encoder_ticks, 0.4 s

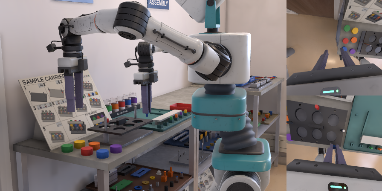R joints 98 32 -93 120 97 -88 103, 350 -93 109, -1 -1 -100, -26 -97 1, 12. L joints 127 46 -123 90 115 -86 36, 494 290 197, 0 0 -100, 0 -100 0, 53. Torso joints 358. Base. Camera -61 1422 446, 27 -95 -17, -96 -27 -2
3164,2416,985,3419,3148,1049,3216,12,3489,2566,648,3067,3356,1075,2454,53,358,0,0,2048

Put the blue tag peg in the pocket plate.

3154,2244,975,3266,3139,1070,3234,0,3489,2566,648,3067,3356,1075,2455,53,358,0,0,2048
